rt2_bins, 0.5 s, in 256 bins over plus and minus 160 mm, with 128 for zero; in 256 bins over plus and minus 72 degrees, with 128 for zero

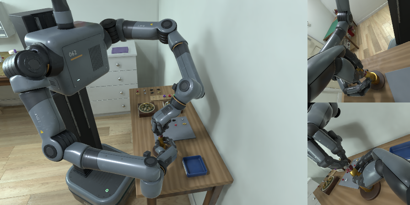R 501 -27 838, -66 70 -25, 73 69 0, 15, tips 17 29 123, 25 61 124, 6 61 124, -14 43 57. L 493 -21 900, 0 1 -100, 61 79 0, 4, tips 17 -36 123, 25 -58 124, 6 -56 124, -13 -42 57. Base. Camera 709 -512 1441, -37 72 -59, 89 45 0

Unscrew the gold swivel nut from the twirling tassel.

0 128 128 128 128 128 128 253 126 128 129 128 128 128 128 128 128 128 128 128 127 128 128 128 128 168 255 127 131 130 129 128 128 128 127 129 128 127 128 128 128 128
